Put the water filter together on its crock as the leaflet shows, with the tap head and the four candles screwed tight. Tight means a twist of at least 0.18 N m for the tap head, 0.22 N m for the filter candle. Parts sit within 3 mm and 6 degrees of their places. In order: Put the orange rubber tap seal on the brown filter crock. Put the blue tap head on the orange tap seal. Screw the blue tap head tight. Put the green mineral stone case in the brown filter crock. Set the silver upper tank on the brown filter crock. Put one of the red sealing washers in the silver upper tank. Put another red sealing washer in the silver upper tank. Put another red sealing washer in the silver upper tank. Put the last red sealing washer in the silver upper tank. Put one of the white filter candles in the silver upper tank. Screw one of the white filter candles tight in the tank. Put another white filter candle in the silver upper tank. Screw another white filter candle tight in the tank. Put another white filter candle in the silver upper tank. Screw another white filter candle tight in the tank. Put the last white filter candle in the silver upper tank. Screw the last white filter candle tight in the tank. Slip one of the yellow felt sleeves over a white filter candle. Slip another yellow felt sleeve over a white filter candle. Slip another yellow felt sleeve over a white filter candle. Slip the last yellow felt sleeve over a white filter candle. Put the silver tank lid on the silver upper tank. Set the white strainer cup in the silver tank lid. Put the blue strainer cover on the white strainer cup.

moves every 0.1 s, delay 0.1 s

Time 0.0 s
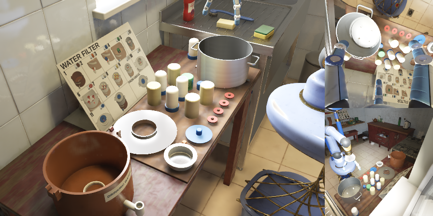C538 R562611536500600500431500427142t500418647i571541647m429541647e630546493

hold
R499501497t500506500i495497500m505497500
R497503493500499500500t500512500i490494500m510494500
R493506486500497500500t500511500i490494500m510494500
R490510478500496500500t500509499i491495499m509495499
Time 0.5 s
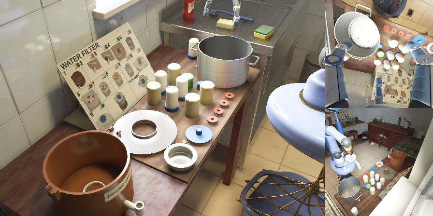C538 R561612534500600500432500426130t500427647i563536647m437536647e630546492

R487513470500495500500t500506500i491495500m509495500
R485514465500494500500t500505500i490495500m510495500
R482514463500493500500t500506500i490494500m510494500
R478515461500493500500t500507500i490494500m510494500
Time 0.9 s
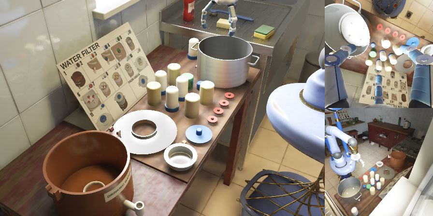C538 R555618520501600501439501421107t500436647i552530647m448530647e629546490

R478517461499494501500t500508500i490494500m510494500
R480518461499494501500t500508500i490494500m510494500
R482518461500493500500t500508500i490494500m510494500
R482516460500493500500t500508500i490494500m510494500
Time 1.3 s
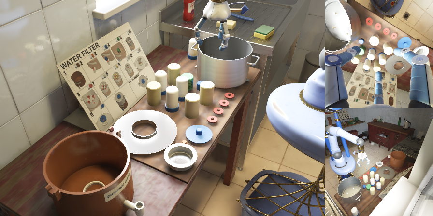C538 R546626503501600501447501415082t500445647i540523647m460523647e625547490

R482515460499493501500t500508500i489494500m511494500
R483515459499493501500t500511500i489494500m511494500
R482516460500494500500t500512500i489494500m511494500
R481517461500494500500t500512500i495497500m505497500
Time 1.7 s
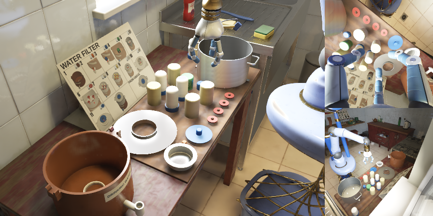C538 R538633485501600501456501410055t500457647i527516647m473516647e617549489

R481517460499493501500t500512500i496498500m504498500
R481516459499493501500t500509500
R481515460500494501500t500506498i489494496m511494496
R480516460500493501500t500502500i499499500m501499500
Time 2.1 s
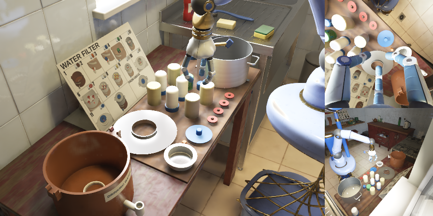C538 R530640468501600501465501406037t500471647i522513647m478513647e606554488

R482515464499494501500t500503499i497498499m503498499
R485513469499495500500t500511497i491494495m510494495
R489510477500496500500t500502501i503502501m497502501
R493507486500497501500
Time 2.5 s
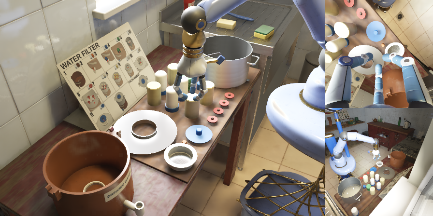C538 R523646453501600501473501404019t500478644i514508643m486508644e594561484

R497503493t500496502
R499501498
hold
hold
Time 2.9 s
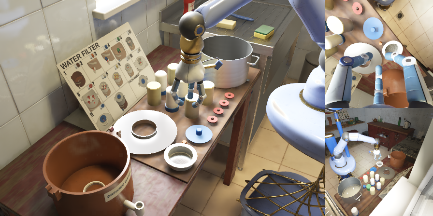C538 R521648450500600501475501403033t500475647i521512647m479512647e592563482

hold
R500499500
R500500500t500504500i497498500m503498500
R500504500t500504499i495497498m505497498
R500510499t500511496i486492494m514492494
R499518498t500503499i496498499m504498499
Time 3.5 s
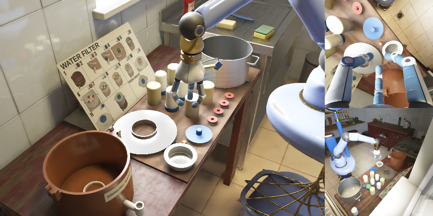C538 R521649450500600501475501403028t500478646i519511646m481511646e591563482

R498527497500499500500t500498501i503502502m497502502
R497534496
R496538495
R496539496
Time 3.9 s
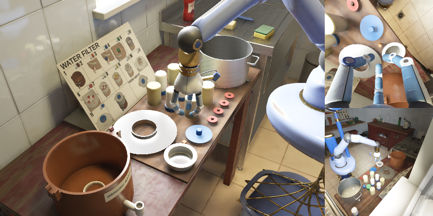C538 R520660448500600501476501403024t500479646i517510646m483510646e587567482

R498537497i501500500m499500500
R500533499
R501528500
R501520500
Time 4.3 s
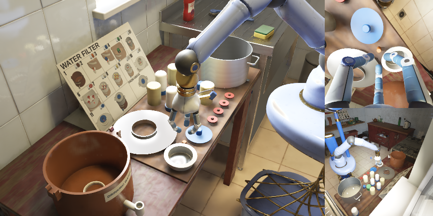C538 R519676447500600501476501403027t500479646i518511647m481511647e581574480

R501512500
hold
hold
hold
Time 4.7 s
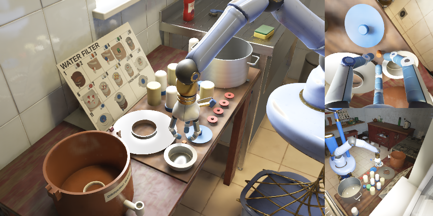C538 R519682447500600501476501403027t500479646i519511647m481511647e579576480

hold
R500501501
R500503501
R500506500
R500508500
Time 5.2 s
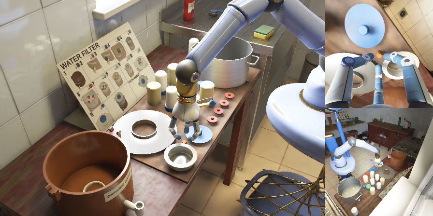C538 R519683447500600501476501403027t500479646i519511646m481511647e579576480

R499510500
R499511500
R500510500500499500500
R501508500
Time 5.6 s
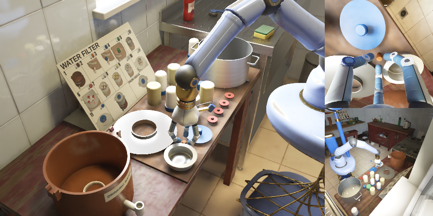C538 R519688447500600501476501403027t500479646i519511646m481511646e577578480

R501505499
R500503499
hold
hold
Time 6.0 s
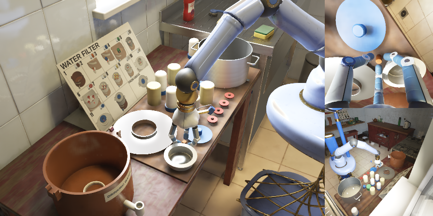C538 R519690447500600501477501403027t500479646i519511646m481511646e576580479

hold
Rt500504500i496498500m504498500
hold
Rt500504500i496498500m504498500
Rt500504500i496498500m504498500
Rt500504500i496498500m504498500
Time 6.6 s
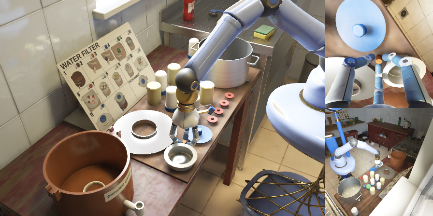C538 R519690447500600501477501403019t500482646i515509647m485509647e576580479

Rt500504500i496497500m504497500
Rt500505500i495497500m502499500
Rt500503498i495497497m505497497
Rt500507496i490494494m511494494
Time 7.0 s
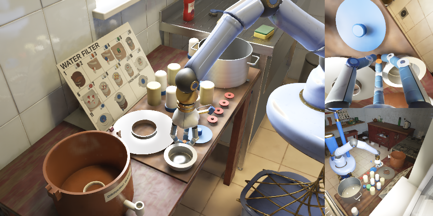C538 R519690447500600501477501403013t500486647i512507648m487508647e576580479

Rt500510494i486492491m515491491
Ri487493492m514492492
hold
hold
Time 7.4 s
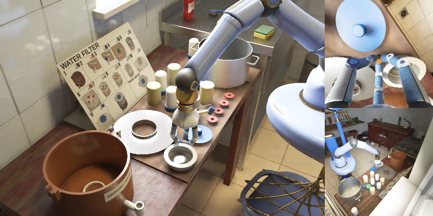C538 R519690447500600501477501403011t500487646i511506646m488507646e576580479

R500498500
R500492500e500492501
R500484500e499484501
R500477501e500478501
